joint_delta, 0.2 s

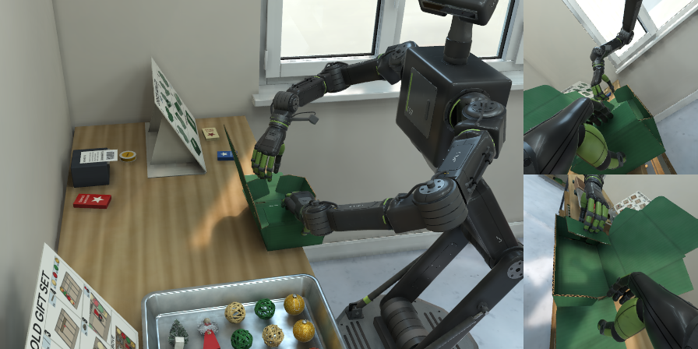R joints 42 54 -54 109 70 -52 -10, 462 -169 879, 5 6 -100, 60 80 8, 43, tips 15 18 125, 21 76 126, 4 76 125, -13 76 122, -28 78 110. L joints 78 50 -109 94 -16 34 77, 435 88 883, 3 -46 -89, -5 88 -46, 63, tips 15 -8 125, 21 -86 126, 4 -86 125, -13 -86 122, -27 -88 109. Torso joints 442. Base. Camera 806 1357 1791, -17 -85 -51, -98 19 2

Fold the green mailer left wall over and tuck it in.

R500500500498501500498499t500500500i500500500m499500501r500500499l500499500 L502494493497496499505499t500500500i500500500m500501501l500500500 B500500500
